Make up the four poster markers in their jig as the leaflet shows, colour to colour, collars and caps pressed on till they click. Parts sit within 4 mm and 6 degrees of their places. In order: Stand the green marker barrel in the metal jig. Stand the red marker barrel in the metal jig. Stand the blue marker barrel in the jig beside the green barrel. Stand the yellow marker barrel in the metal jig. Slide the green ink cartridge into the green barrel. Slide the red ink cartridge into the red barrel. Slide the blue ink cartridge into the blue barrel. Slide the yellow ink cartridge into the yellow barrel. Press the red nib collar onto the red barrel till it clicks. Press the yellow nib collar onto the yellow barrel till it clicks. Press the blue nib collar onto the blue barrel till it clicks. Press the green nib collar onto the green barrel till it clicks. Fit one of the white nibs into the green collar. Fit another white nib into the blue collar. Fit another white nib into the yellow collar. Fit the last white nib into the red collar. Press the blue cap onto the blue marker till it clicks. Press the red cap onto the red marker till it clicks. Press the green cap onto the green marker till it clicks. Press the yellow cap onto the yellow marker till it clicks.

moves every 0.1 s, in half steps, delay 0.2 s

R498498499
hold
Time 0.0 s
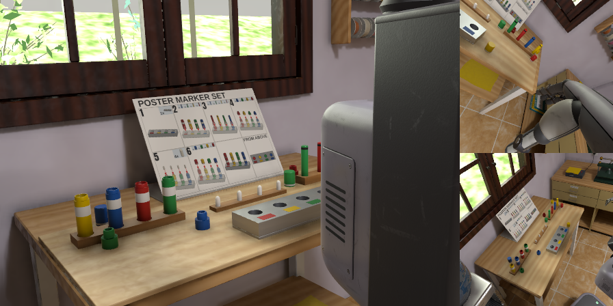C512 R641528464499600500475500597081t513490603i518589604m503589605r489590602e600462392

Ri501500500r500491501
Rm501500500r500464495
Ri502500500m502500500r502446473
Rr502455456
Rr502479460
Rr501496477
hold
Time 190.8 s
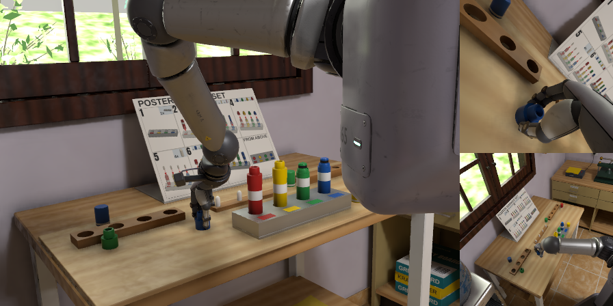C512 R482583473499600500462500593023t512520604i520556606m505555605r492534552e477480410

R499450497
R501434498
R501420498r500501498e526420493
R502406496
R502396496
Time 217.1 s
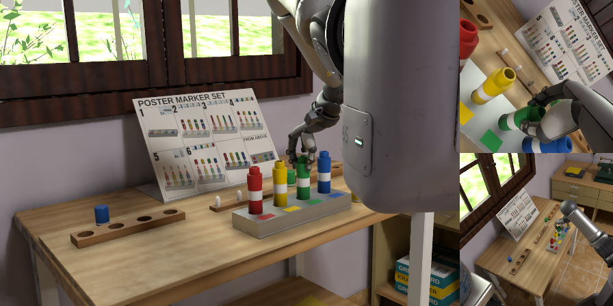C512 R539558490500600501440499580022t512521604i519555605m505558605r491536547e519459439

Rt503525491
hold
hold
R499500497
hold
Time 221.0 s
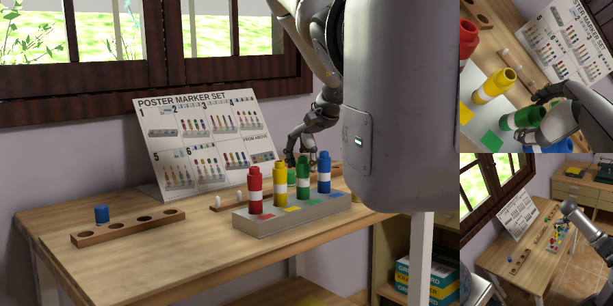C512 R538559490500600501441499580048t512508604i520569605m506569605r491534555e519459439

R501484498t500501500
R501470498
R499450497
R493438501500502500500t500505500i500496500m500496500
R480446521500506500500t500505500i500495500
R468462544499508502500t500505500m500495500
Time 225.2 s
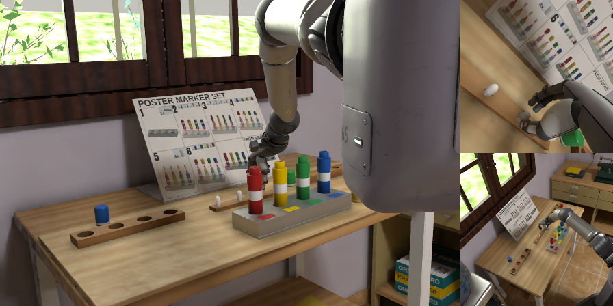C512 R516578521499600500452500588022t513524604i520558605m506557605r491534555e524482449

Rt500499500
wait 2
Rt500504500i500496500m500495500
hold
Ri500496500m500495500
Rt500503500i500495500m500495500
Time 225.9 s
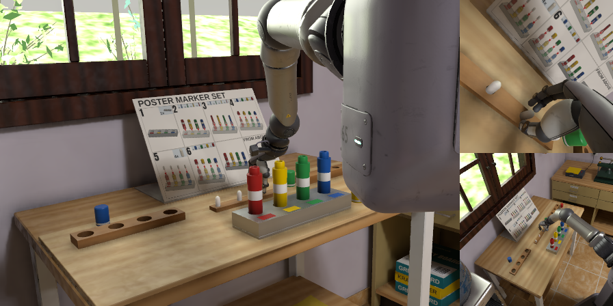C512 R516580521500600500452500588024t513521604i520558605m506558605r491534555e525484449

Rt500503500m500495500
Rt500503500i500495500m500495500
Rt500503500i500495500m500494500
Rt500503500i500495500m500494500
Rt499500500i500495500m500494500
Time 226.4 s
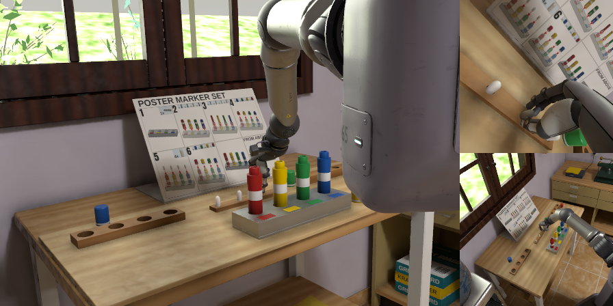C512 R516580521500600500452500588011t513527604i520551605m506550605r491534555e525484449

Rt500502499i500499499m500499499
Rt500508498i499498499m499498498r500500499
Rt501512496i499498498m499497497r500500497
Rt501511497i499497499
Ri499494498m500496498
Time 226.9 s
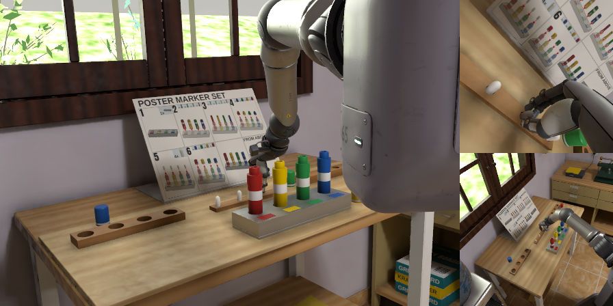C512 R516580521500600500452500588006t513527604i520547605m506545606r491534555e525484449

Rr500500498
Rr500500498
Rr500500498
Rr500500498
hold
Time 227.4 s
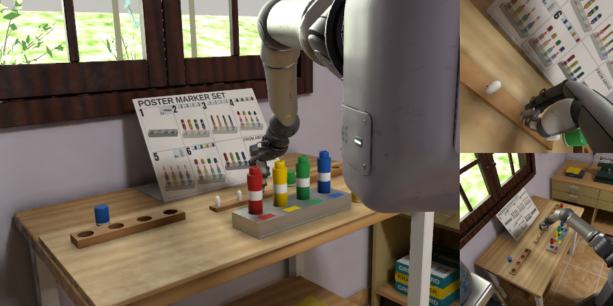C512 R516580521500600500452500588004t513530604i520548605m505544605r491534552e525484449

R500490496r500501498
R502482496
R501470498
R499458497m500497499r500501498
R496444498
R496434498
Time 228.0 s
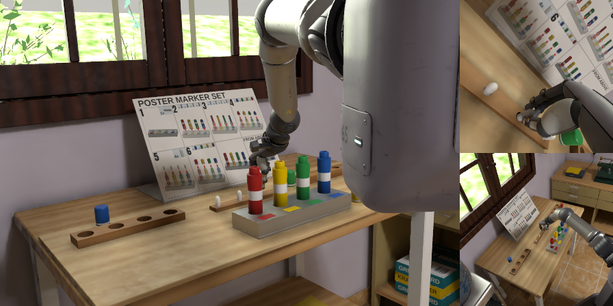C512 R516577521500600500452499588004t513530604i520548605m505544605r491535549e524482449

R496422498
R502412496500498500500
R506404489500496500500
R511402479500494500500
R522410462500492500500
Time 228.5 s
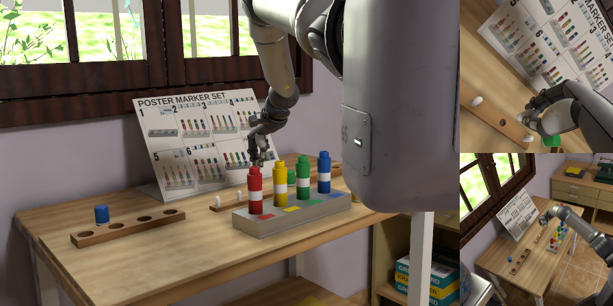C512 R516561521500600501452499588004t513530604i520548605m506544605r491536547e518473445

R534424448498490499500e484444467
R544442433498490499500e490448468
R548460426500490500500e495454470
R551476425500492500500
R551484429500492500500
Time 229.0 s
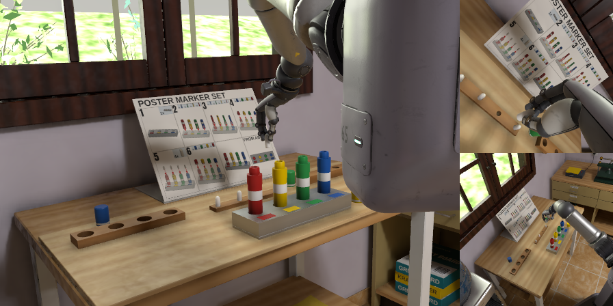C512 R523545511500600500446500584004t513530604i520548605m506544605r491536547e514460437

R548490435500492500500
R546494438
R540494444497496501500
R537496451498496499500
R529502461
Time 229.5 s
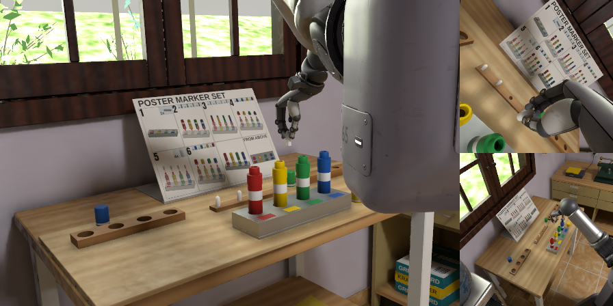C512 R533542497499600501442499581004t513530604i520548605m506544605r491536547e515453433

R522510471t502508498i499493498r500501500
R512514481
R506516489
hold
hold
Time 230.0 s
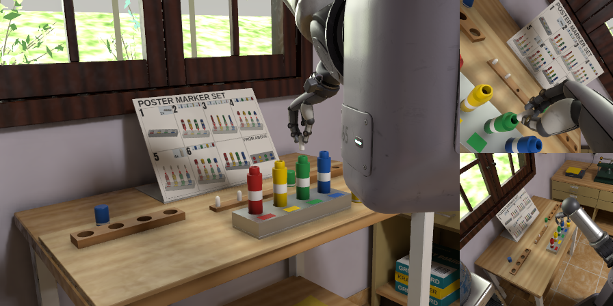C512 R539543491500600500441500580003t513529604i521547606m506544605r491536547e517451433

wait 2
R501500498501500503500
R502500496503500506500e503508508
R504502497508500511500e503512511
R504502497509500509500e499516511
R503504499t501509497i498493497m500498499e495516509
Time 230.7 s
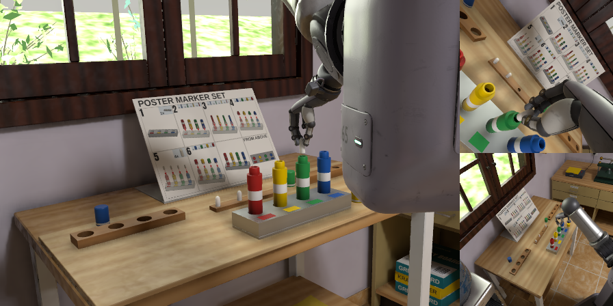C512 R539545490498600501441499580003t513529604i521547606m506544605r491536547e517452434

R501506498e495514509
R498506499
R498504499
R498502499
R498502499
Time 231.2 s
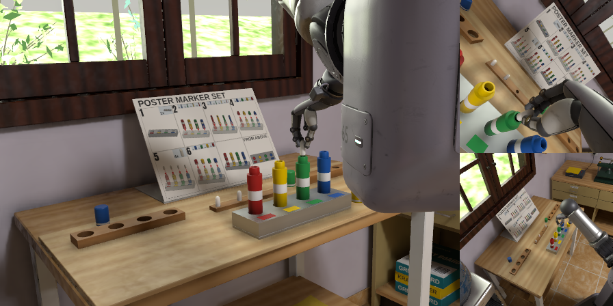C512 R540546490494600504441493580003t513530604i520547605m506544605r491536547e517455435

R499504497
hold
R500504496
R499504497
hold
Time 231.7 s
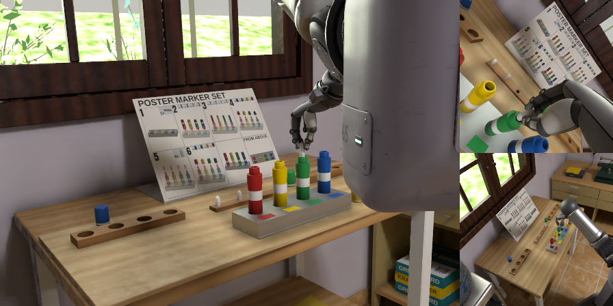C512 R539547490494600504441493580003t513530604i520547605m506544605r491536547e517455436

R499504497
R499504497
R499504497
R501504498
Rt502509497m500499500
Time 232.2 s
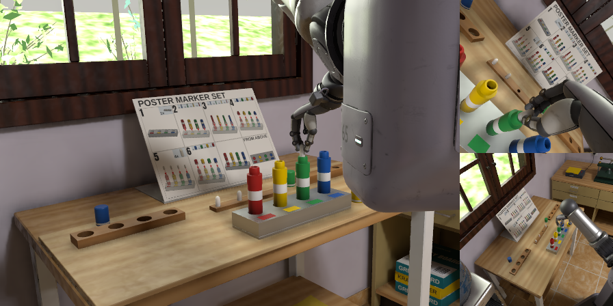C512 R539548490494600504441493580003t513530604i520547605m506544605r491536547e517456436

R498502499
R498502499
R498504499t502507498
R498504499t501505499i498494498
R499504497r500499501
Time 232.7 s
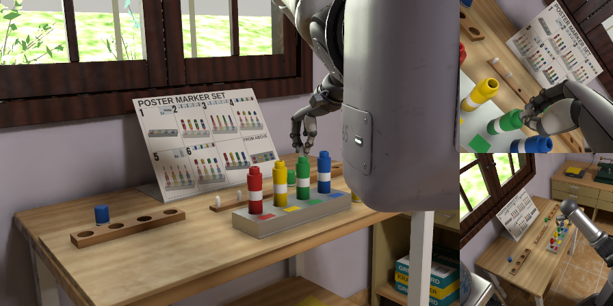C512 R540549490494600504441493580004t513530604i520547605m506545606r491537547e517456437

R499504497t501506498m500499500
R500504496
R500504496
R499504497
R499504497
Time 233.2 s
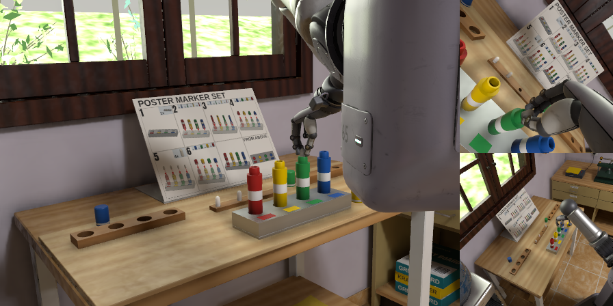C512 R540550490494600504441493580004t513529604i520547606m506544606r491536548e518457437

R499498497t501507498
Rt501508498
Rr500501499
Rm500499499
hold
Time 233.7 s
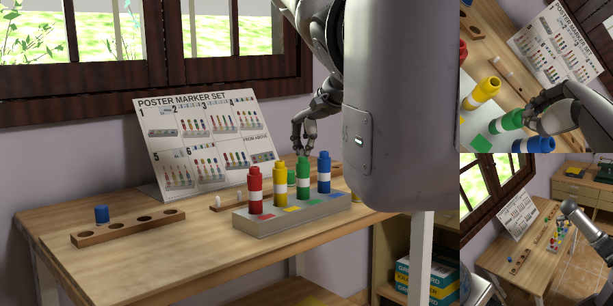C512 R540550490494600504441493580004t513529604i520547606m506544606r491536548e518457437

hold
Rt501505498i499495498
Rt500502500i500499500m500499500
Rt500499500i500501500m500501500
Rt500498500i500502500m500503500
Rt500497500i500503500m500504500
Rt500495500i500505500m500506500r500500501
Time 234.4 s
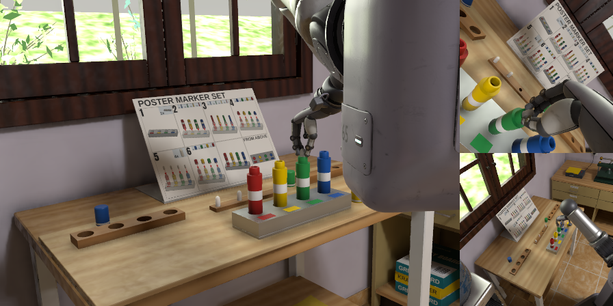C512 R540550490494600504441493580005t513528605i520548606m506545606r491536547e518457437

Rt500490500i500511500m500514500r500499504
Rt500493500i500509500m500512500
Rr500499504
Rr500499504
Rr500499504
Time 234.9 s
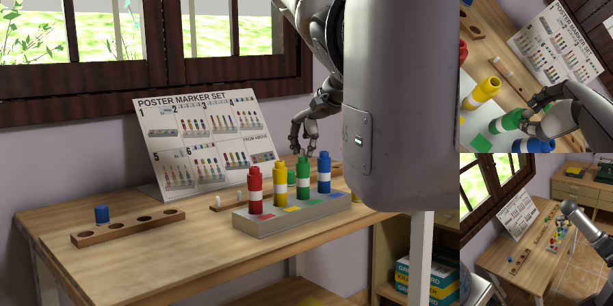C512 R540550490494600504441493580025t513520605i520558606m506557605r491536550e518457437

Rr500499503
hold
Rr500499501
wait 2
R499486497
R498474499
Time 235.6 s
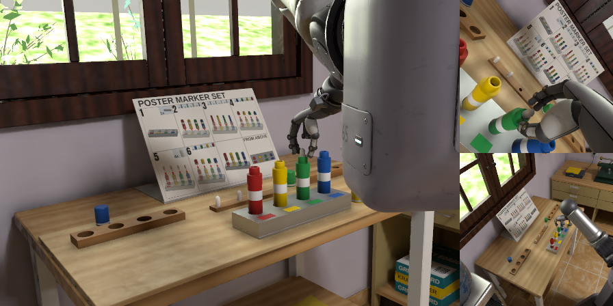C512 R540550490494600504441493580029t513519604i520560606m506560605r491534555e518457437

R496458507500502500500
R492452519
R486466544498506499500
R478486568498510499500
R473504585496514498500
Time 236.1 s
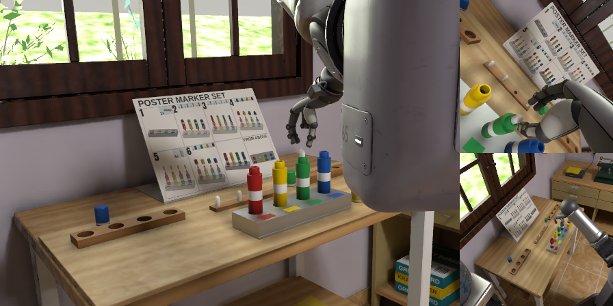C512 R539544492494600504441493581029t513519604i520560606m506560605r491533555e516455435

R471510593497514496500
R471510593499514497500
R471510593499514497500
R476518593499514497500
R480530591499514497500
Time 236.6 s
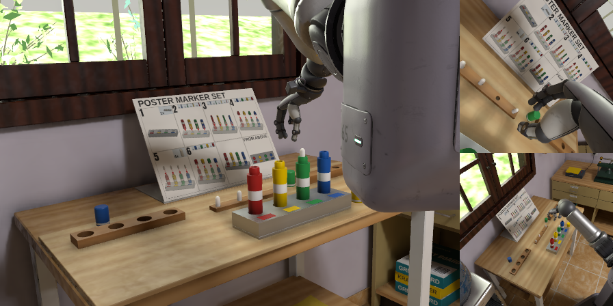C512 R533545511497600502449497586029t513519604i520560606m506560605r491533555e517460439

R482550578499516497500
R485568560499516497500
R490578536499512497500
R495580513501510498500
R499576502
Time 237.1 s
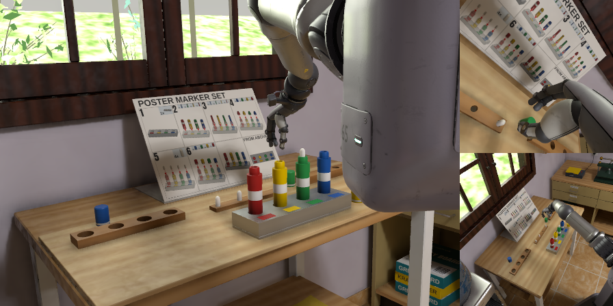C512 R529555528499600500459500591029t513519604i520560606m506560605r491533555e521474446

R501568498
R503558499
R503550499
R503538499
R501526498500500500500
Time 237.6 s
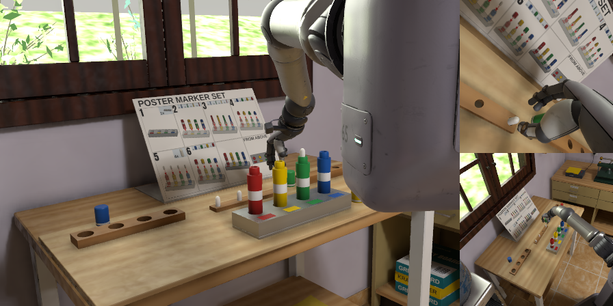C512 R529570530499600500462500593029t513519604i520560606m506560605r491533555e526483449

hold
R499504497
hold
hold
hold
R500508496t500503499i500497499m499498499
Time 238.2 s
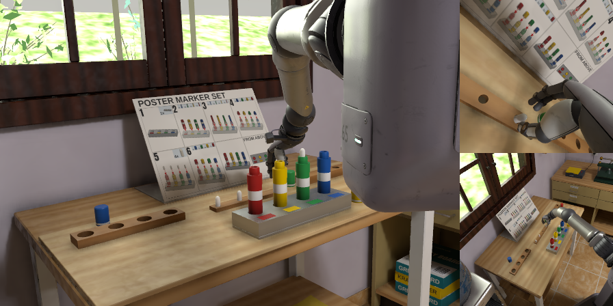C512 R529575530499600500462500593029t513519604i520560606m506560605r491533555e529488450

R500520496t500507499i500495499m499496499r500501499
R502526496t500502500i500497500m500499500r501500500
R504522497t500504500i500497500m500498500r500500499
R502514496t499498500i500501500m500500501r500500501
Rt500498500
hold
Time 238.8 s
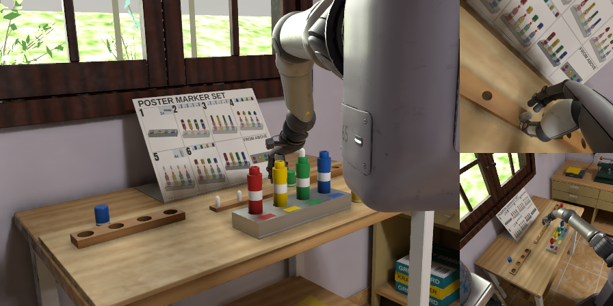C512 R529579530499600500462500593022t513523604i520556605m505558605r492534555e532490451

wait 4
R500498496
hold
hold
R500498496
hold
hold
hold
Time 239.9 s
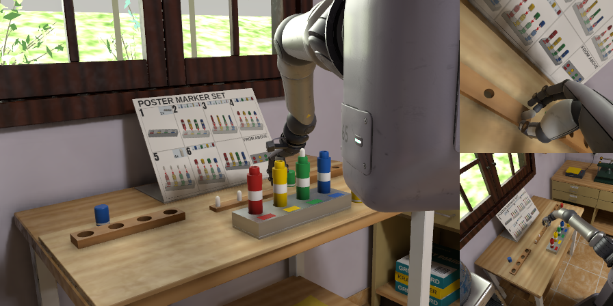C512 R529580530499600500462500592024t513521604i520557605m505558606r491534556e532491451

Rt500504500i500496500m500494499
hold
Ri500496500m500495500
Rt500503500i500495500m500496500
Rt500503500m500496500
Ri500495500m500495500
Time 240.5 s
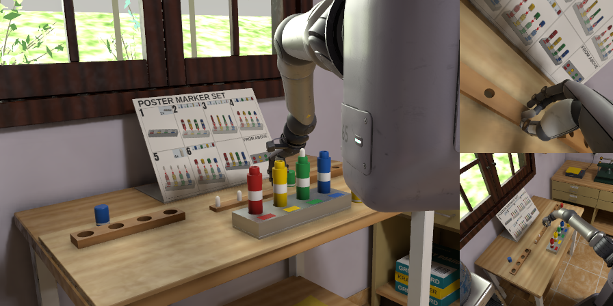C512 R529580530499600500462500593016t513524604i520554605m505552605r491534556e532491451

Rt500503500i500495500m500495500
Rt499503500i500495500m500495500
Rt499503500i500495500m500495500
Rt500501500i499499500m500499500
Rt501505498i499498498m500498498r500500499
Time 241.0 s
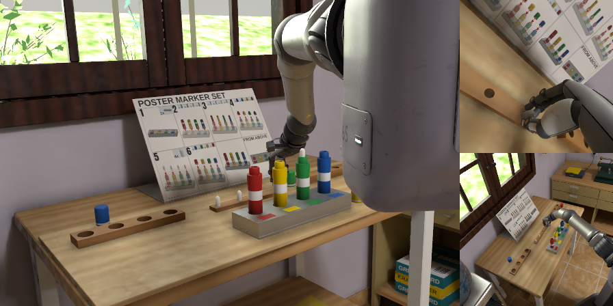C512 R529580530499600500462500593007t513527604i520548606m505547605r491534556e532491451

Rt502510497i498496498m500497497r500500497
hold
Ri499495498m500496498
Rt501508498i499494498r500500498
Rr500500498
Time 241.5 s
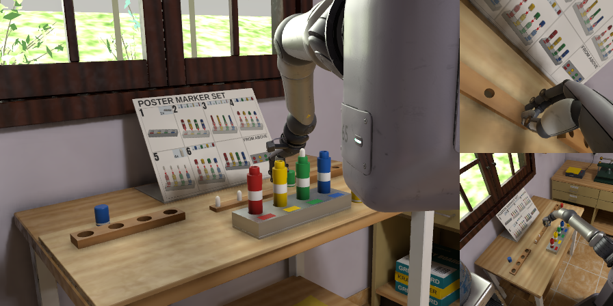C512 R529580530499600500462500593005t513529604i520547605m505545605r491534554e532491451

Rr500500498
hold
R499496497r500500498
R497490496
R497480496
R497468496r500501498
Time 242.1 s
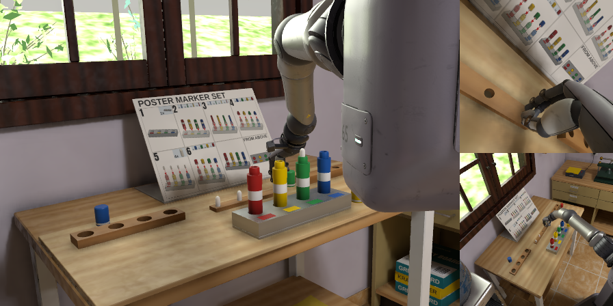C512 R529580530499600500462500593004t513529604i520547605m505545605r491534550e532491451

R496458498
R498446499
R498434499
R499420497r500501499
R501410494500498500500
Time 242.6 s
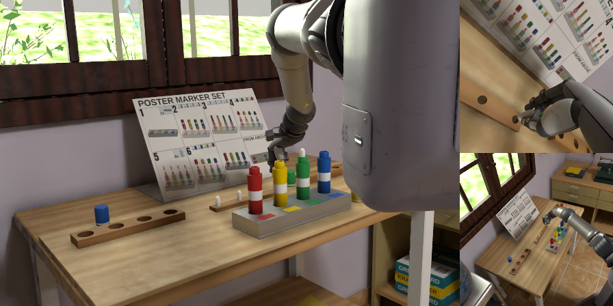C512 R529572530499600500462500592004t513529604i520547605m505545605r491535548e529487450

R507402490500494500500
R516400483500490500500
R527406469500488500500
R538418452500488500500e478448477
R549438436500490500500
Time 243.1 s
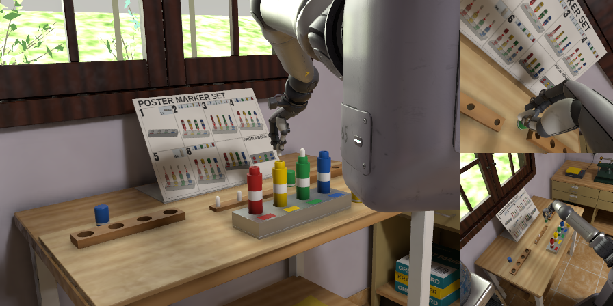C512 R530553529499600500458499591004t513529604i520547605m505545605r491536547e522476447

R557458426500490500500
R558476424498490499500
R556486428498490499500
R549490436498490499500
R544490442500492500500
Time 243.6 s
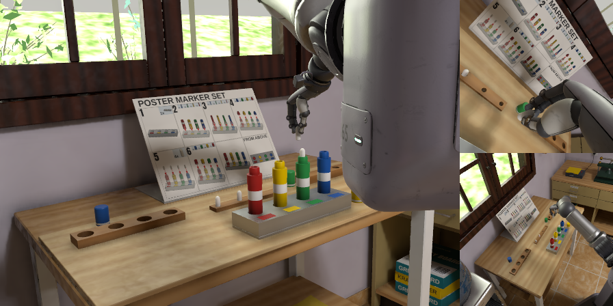C512 R542542515499600500451499587004t513529604i520547605m505545605r491536547e519465442

R537492447500494500500m500497499
R533496450500496500500
R526504459
R519512472
R511516483
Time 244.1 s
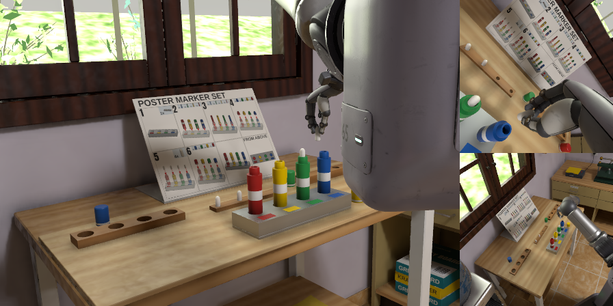C512 R551541503499600501447499585004t513529604i520547605m506545605r491536547e520461440

R505518491
hold
hold
R499500497
hold
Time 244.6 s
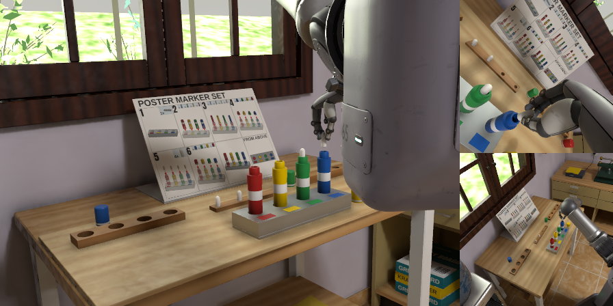C512 R553544501499600500447499585004t513529604i520547605m506545605r491536547e521461441

hold
hold
hold
R498498499
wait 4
R499500497502500501500
R501504498503500504500
R501508498
R501508498
R499506497
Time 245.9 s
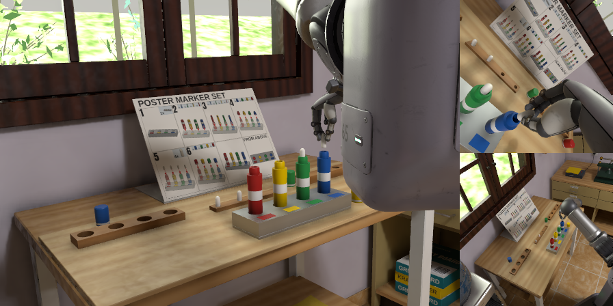C512 R553545501498600501447498585004t513529604i520547605m506545605r491536547e521462441

R499506497
R499506497
hold
R500504500
R498504499
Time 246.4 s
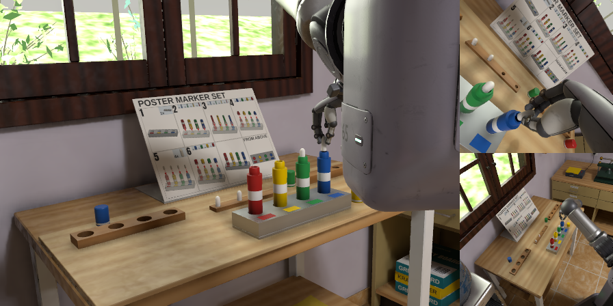C512 R553546501498600501447498585004t513529604i520547605m506545605r491536547e522462442

R499504497
R498504495
R500504496
R499504497
hold
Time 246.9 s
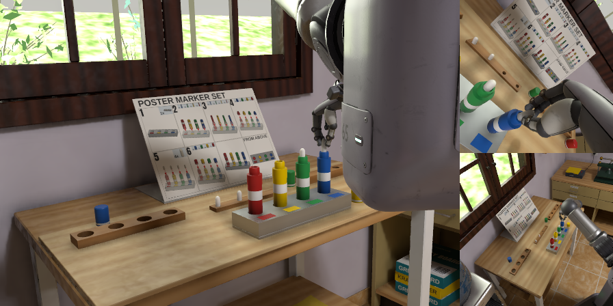C512 R553548501498600501447498585004t513529604i520547605m506545605r491536547e523463442

R498502499
R498504499
R498504499
R496504498
hold
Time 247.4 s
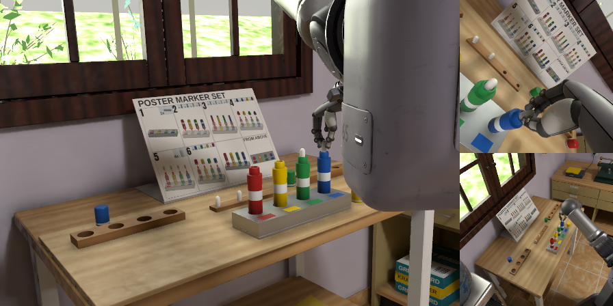C512 R553549501498600501447498585004t513529604i520547605m506545605r491536547e523463443

R496502498
R498502499
R499504497
R499504497
R499504497
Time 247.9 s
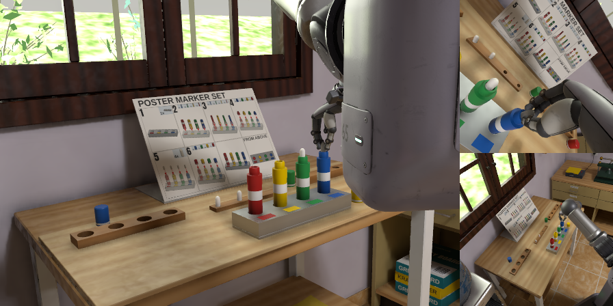C512 R553550501498600501447498585004t513529604i520547605m506545605r491536547e523464443

R499502497
R499502497t501509497
R499502497
R499504497
hold
